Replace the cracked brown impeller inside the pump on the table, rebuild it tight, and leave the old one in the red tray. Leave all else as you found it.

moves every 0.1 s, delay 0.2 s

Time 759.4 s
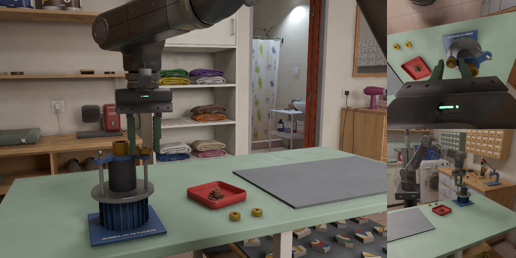C509 R475538415499600500404499473038e534456347

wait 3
R502499500500500500496
hold
R501499499
hold
R501499499500500501496
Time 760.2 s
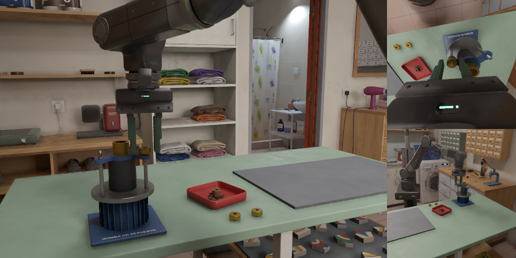C509 R475538415499600500404499473034e534456347

R501499499
R501499499500500500496
hold
R501499499500500500496
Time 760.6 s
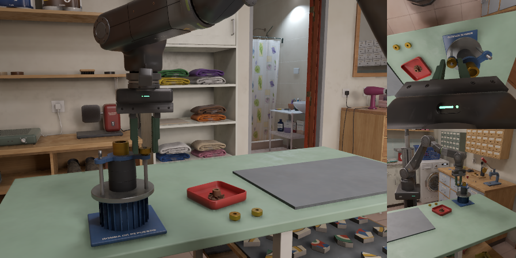C509 R475538415498600500404498473030e535456347

hold
R501499499500500500496
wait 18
R501499499500497500500
R501499499500484500500
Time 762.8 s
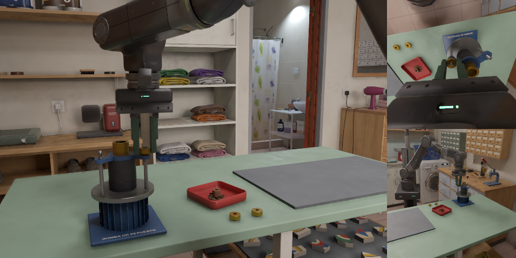C509 R475538415498600500404498473024e535456347

R501499499501471500500
R501499499501470500500
R501499499500482500500
hold
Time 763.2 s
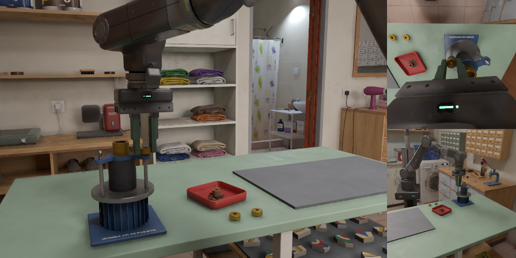C509 R475538415498600500416499446024e535456347

hold
hold
hold
hold
R501498499
hold
hold
R501499499
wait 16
R501499499500500500514
hold
hold
hold
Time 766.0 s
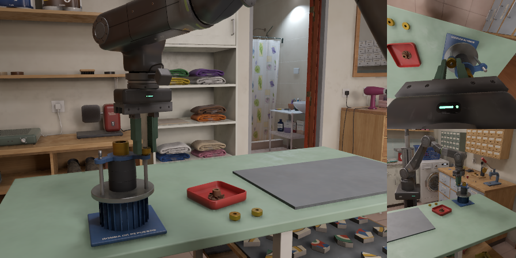C509 R475538415499600500422499438024e534456347

hold
hold
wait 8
R501492499
R501485499
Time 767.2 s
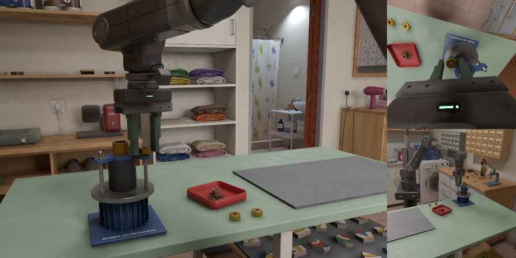C509 R475538415499600500422499438038e534456347

R506478500
R514476501500501500500
R528485504500504500500
R540497506500507500500
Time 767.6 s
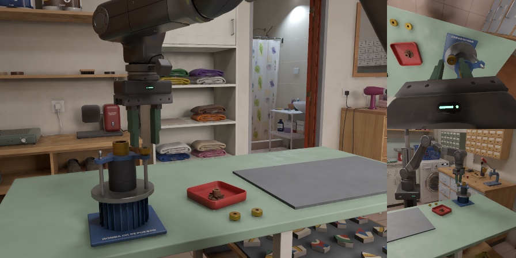C509 R476531415499600500422499438038e537454346

R546502507500508500500
R548503506500508500504
R548504506500508499500
R547506506500508499500
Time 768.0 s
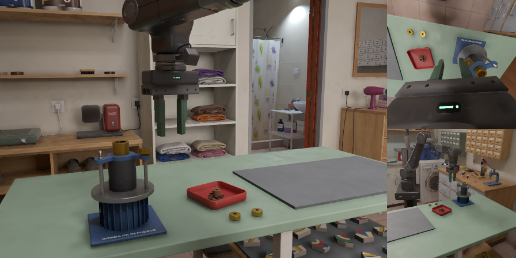C509 R494530418498600500416498446038e548448345

R544512507501508500500
R540520506500508500503
R532529505500508499500
R524537504500508499500
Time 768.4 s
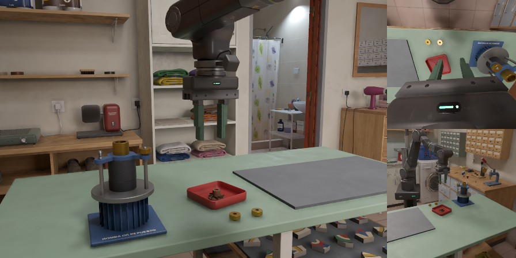C509 R514535421499600500410499457042e556444345

R515543503
R507545502
R503543500
R501538498
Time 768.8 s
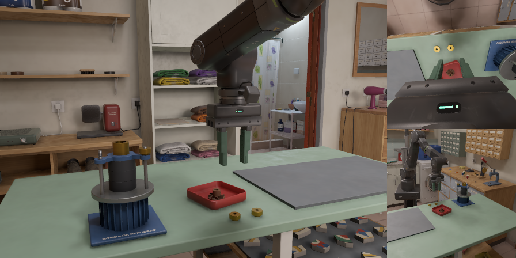C509 R522550423499600500406499465041e556447349

R500532498
R500525499
R500517499
R501510499
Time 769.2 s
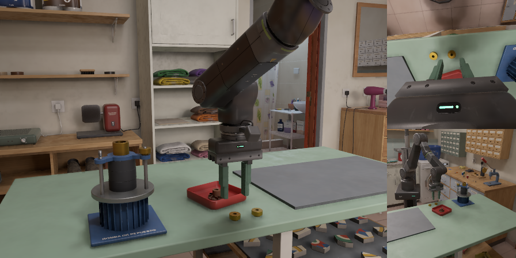C509 R522569423500600500406499465041e550453357

R501504498
hold
hold
hold
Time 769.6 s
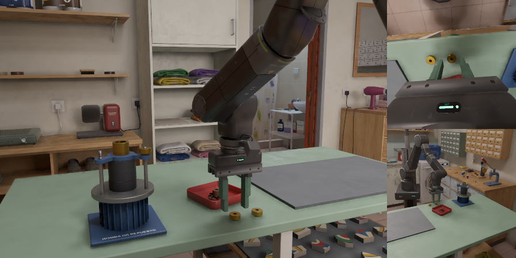C509 R522573423500600500406499465041e549454358

R501503499500501500503
R502507498500501500497
R501509498
R501508498501500500496
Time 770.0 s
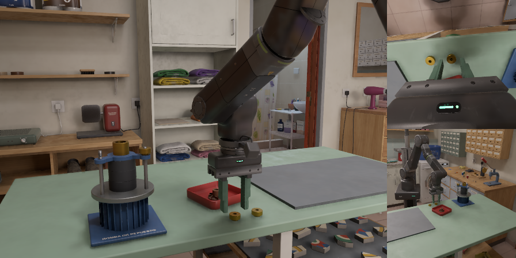C509 R522575423500600500406500466044e549455359

R501508498501500500496
R501507498
R501504498
R501501499
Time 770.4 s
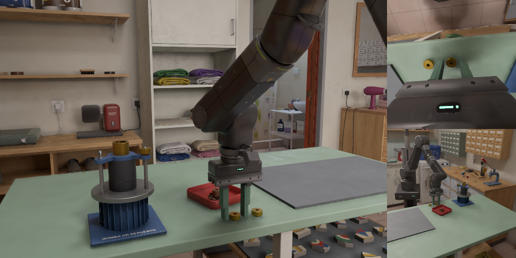C509 R522579423500600500406500466040e548456360

hold
hold
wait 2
R501499499500500500494
hold
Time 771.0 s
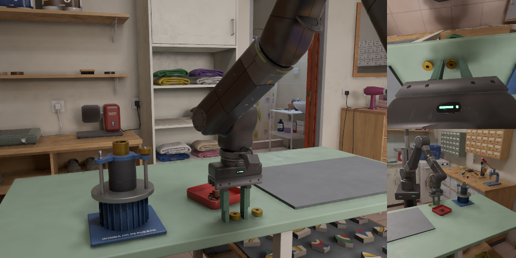C509 R523579423500600500406500466036e548456360

R501499499500500500494
hold
R501499499500500500494
hold
